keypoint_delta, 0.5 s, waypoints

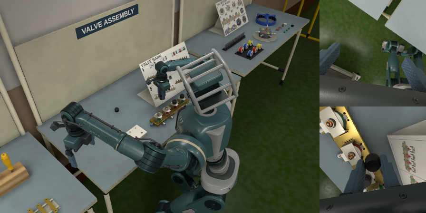R 11 1100 1349, 0 100 0, -58 0 81, 27. L -295 850 699, 0 100 0, 38 0 92, 110. Base. Camera 2039, 0 66 75, 100 0 0

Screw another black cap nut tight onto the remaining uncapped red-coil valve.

R504501494511500521491500478 L500500500 B500500500
